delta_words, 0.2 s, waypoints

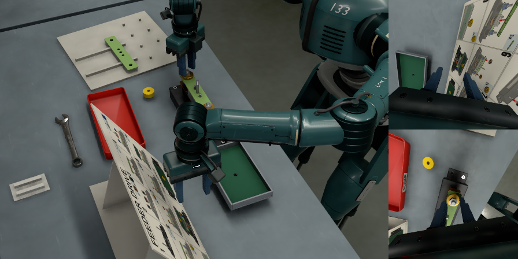R -39 1008 1300, 1 100 0, 61 -1 79, 30. L -21 978 828, 0 100 1, -93 0 -37, 50. Base. Camera 1128, -1 69 72, 100 2 0

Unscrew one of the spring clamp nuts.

R down 11 tipaway 0 L right 0 B500500500
